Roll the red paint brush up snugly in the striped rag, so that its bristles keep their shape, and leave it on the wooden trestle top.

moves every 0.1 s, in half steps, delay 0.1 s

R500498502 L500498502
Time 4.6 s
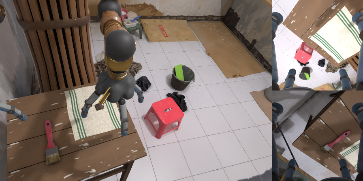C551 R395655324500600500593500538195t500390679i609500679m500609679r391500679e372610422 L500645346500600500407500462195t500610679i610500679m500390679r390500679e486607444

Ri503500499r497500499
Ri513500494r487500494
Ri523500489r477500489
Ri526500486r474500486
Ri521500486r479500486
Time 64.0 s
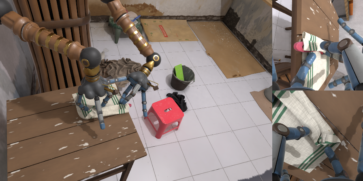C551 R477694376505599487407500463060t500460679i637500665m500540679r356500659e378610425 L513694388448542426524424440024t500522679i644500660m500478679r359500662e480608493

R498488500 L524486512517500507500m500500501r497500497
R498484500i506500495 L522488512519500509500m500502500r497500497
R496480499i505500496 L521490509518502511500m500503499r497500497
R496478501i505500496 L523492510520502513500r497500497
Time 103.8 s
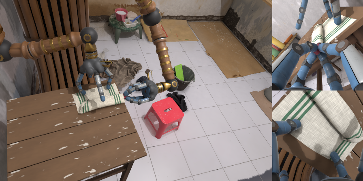C551 R475699407515591462407499462110t500435678i644500659m500565679r354500658e364660422 L517700401408499462462507592013t500516677i513500679m499483676r490500680e542638502

L497492504470500487500t500483490i468500478m501524484r532500476e505496505
L497492504470500487500t500481488i466500475m501527482r535500473e518488501
L497494504471500489500t500480488i464500474m501529481r536500472e508494501
Rt500499500 L498494502471500489500e498502502
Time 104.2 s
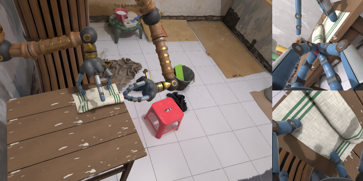C551 R475699407515591462407500462110t500436679i644500659m500565679r354500658e364660422 L516699401407500462464532588012t500516677i513500679m499484676r490500680e543637503

L498492502470500487500e504498503
L497492504470500487500e512492504
L497494504471500489500e504496503
L497494504471500489500e495502503
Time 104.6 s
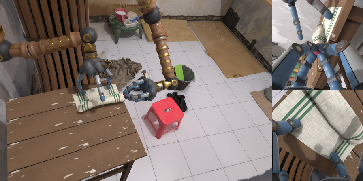C551 R475699407515591462407500462110t500435679i644500659m500565679r354500658e364660422 L516698402407500462468554578012t500516677i513500679m499484676r490500680e544636504

L495494503469500489500e501498504
Rm498501501 L495494503470500487500e512492504
L497494506472500487500e503496505
R498502500 L497496506471500489500e493502503
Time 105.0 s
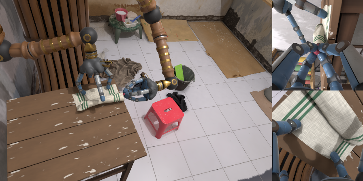C551 R475699407515591462407500462110t500435679i644500659m500565679r354500658e364660422 L516697402407500462474573563012t500516677i513500679m499484676r490500680e545636506

L495496505471500489500e502498502
L495496507471500489500e509492506
L497496508469500489500e503496507
L497496508470500487500e493502507
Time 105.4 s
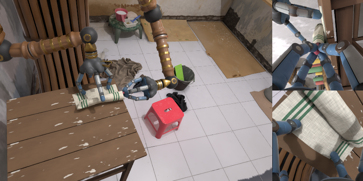C551 R475699407515591462407499462110t500435679i644500659m500565679r354500658e364660422 L515696404407499462481588544012t500516677i513500679m499484676r490500680e545635507

L495496507472500487500e499496506
L494498509471500489500e510492504
L494498509471500489500e505496505
L497498508469500489500e505496505
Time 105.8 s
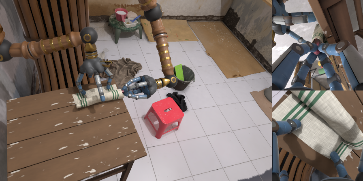C551 R475699407515591462407499462110t500435679i644500659m500565679r354500658e364660422 L515696405407500462490597523012t500516677i513500679m499484676r490500680e545634509

Rm498501500 L495498507469500489500e510492504
L494498509472500487500e501496504
L494498509472500487500e491502507
L494498509469500489500e499498504
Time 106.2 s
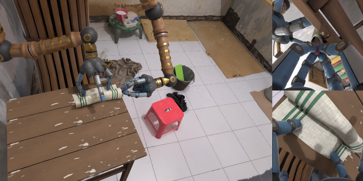C551 R475699407515591462407499462110t500435679i644500659m500565679r354500658e364660422 L514696407407500462500600500012t500516677i513500679m499484677r490500680e545633510

L495498507471500489500e510492502
L499498504485500493500e508494501
Le504498499
L498498502500500500500t500482489i467500477m501526483r534500475
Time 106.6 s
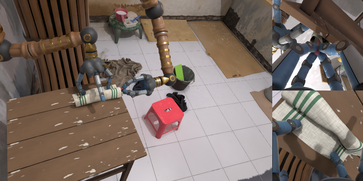C551 R475699407515591462407499462110t500435679i644500659m500565679r354500658e364660422 L514696408407500462506599484012t500516677i513500679m499484677r490500680e547632511

Lt500487492i473500482m501520488r527500481
hold
hold
R496494499
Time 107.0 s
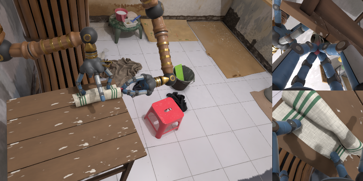C551 R475699407515591462407499462110t500435679i644500659m500565679r354500658e364660422 L514696408407500462506599484013t500516677i513500680m499483677r490500680e547632511

R496488501 L498498500498500500500
R498480502m501500500 L498498502494500497500
R498478502 L495500503488500496500
R498476502 L495500505483500493500
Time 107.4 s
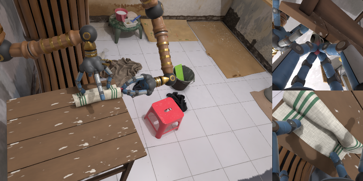C551 R474695407515591462407500462111t500435679i644500659m499565679r354500658e364660422 L513696408407500462508598480013t500516677i513500680m499483677r490500680e546632511

R498472502 L497500506477500490500
R500470500502500500500 L497498508473500490500t500485491i471500481m501522486r529500479e497500504
R502468498 L494498509471500489500t500483490i468500478m501525484r532500477e506494503
R505466495502500500500 L494500509471500489500t500481488i465500475m501528481r535500473e506496503
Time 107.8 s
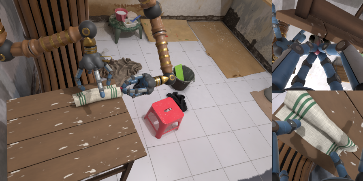C551 R475689407515592463407500462111t500435679i644500659m499565679r354500658e367660423 L513696410407500462516591461013t500516677i513500680m499483677r490500680e545633512

R504468490 L495502507471500489500t500480487i464500473m501529480r537500471e504496501
R504470488 L497502508473500490500e504496501
R504472488502500502500 L497500508475500490500e504496503
R506476491 L495500505479500491500e504498503
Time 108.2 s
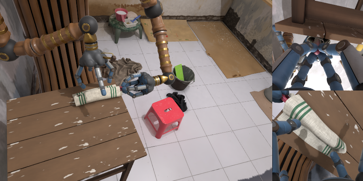C551 R476682405515592465407500462111t500435679i644500659m499565679r354500658e371660424 L512696411407500462523579443012t500515677i513500679m499484677r490500680e545632513

R506478491 L495500503483500493500e502498500
R506482491 L497498504488500496500e502498498
R503484492502500500500 L497498504492500497500t500483489i467500477m501526483r534500475
R501490496 Lt500487492i473500482m501520488r527500481
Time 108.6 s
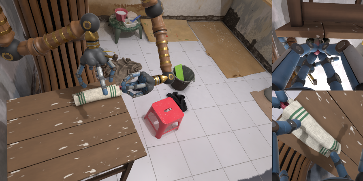C551 R478678403514593465407500462111t500435679i644500659m500565679r354500658e375660425 L512697412407500462526572436012t500516677i513500679m499484677r490500680e546631514

hold
hold
L497500504t500492496i484500491m501512494r516500490
L497502506t500499499i498500499m500501499r502500499
L495504507t500501500i501500500m500499500r499500500e504498499
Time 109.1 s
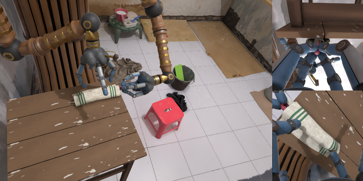C551 R478678402514593466407500462111t500435679i644500659m500565679r354500658e375660425 L512697412407500462526572436014t500516677i513500680m499483677r489500680e545631514

L494508509t500501500i501500500m500499500r499500500e507496497
L494510511t500502499i501500499m500499499r499500499e502498498
L494510511t500502499i502500499m500498499r498500499
L494508509t500509500i511500498m500490500r489500498
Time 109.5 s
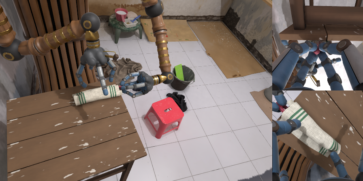C551 R478678402514593466407500462111t500435679i644500659m500565679r354500658e375660425 L511699414407500462526572436018t500519677i515500680m499481677r487500680e546631514

L495504507t500515502i518500499m501484502r479500499
Lt500513502i516500500r480500499
L498500502t500506501m501493501r488500500
Li503500500m500499500r496500500
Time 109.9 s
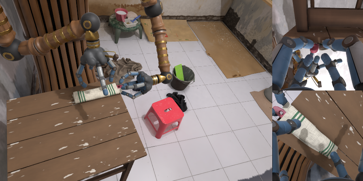C551 R478678402514593466407500462111t500435679i644500659m500565679r354500658e375660425 L511700415407500462526572436047t500533679i532500679m500467678r468500678e545631514

Lt500499500m500501500
hold
hold
R502500500500498500500t500506500m500494500 L503498505
R508502499502494500500t500511500m500489500 L511498506e511494498
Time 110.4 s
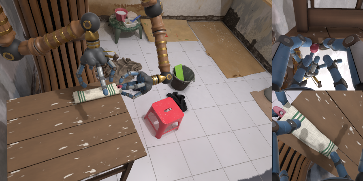C551 R478678402514593466408500461109t500436679i644500659m499564679r354500658e376660425 L511700416407500462526572436046t500533679i533500678m500467678r467500679e545631514

R510502500502492500500t500512500m501488500 L517498507
R512502500502492500500t500512500m501488500 L519500509
R512502498502490502500t500513500m500488500 L517500509504500501500
R511504498504490503500t500513500m500488500 L515498509508500503500
